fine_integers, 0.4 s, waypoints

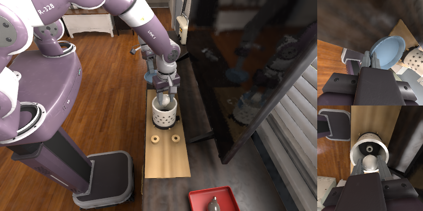R 484 -33 1074, -1 0 -100, 97 24 -1, 39. L 457 287 998, 11 -40 -91, 25 -87 41, 7. Base. Camera 396 -478 1540, 9 66 -74, 99 -14 -1
48424,-3259,107440,-19316,-24695,21,3925,45672,28734,99838,26901,3820,802,722,0,0,0

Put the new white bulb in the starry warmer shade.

48432,-3163,103780,-19369,-24704,9,3653,45687,28761,99880,26873,3814,809,481,-4,1,-1
